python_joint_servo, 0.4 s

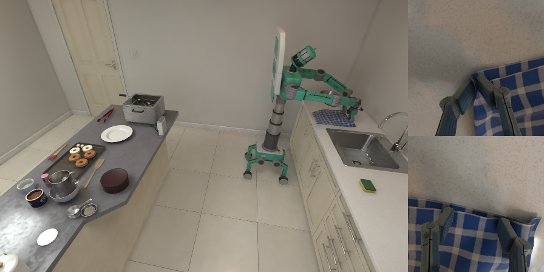R joints 86 5 75 47 -90 -69 43, 696 -103 15, 17 0 -98, 0 -100 0, 63. L joints 91 4 65 50 -82 -63 47, 691 83 22, 21 0 -98, 0 -100 0, 4. Torso joints 400. Base. Camera -424 -2171 1107, -15 80 -58, 98 19 1
right.servo_j([1.500, 0.095, 1.316, 0.814, -1.568, -1.200, 0.751])
right.gripper.move(0.063)
left.servo_j([1.588, 0.063, 1.131, 0.875, -1.429, -1.097, 0.823])
left.gripper.move(0.004)
torso.move(0.400)
base.move(0.000, 0.000, 0.000)

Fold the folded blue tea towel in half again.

right.servo_j([1.496, 0.081, 1.316, 0.790, -1.565, -1.197, 0.741])
right.gripper.move(0.053)
left.servo_j([1.582, 0.050, 1.133, 0.848, -1.423, -1.100, 0.810])
left.gripper.move(0.000)
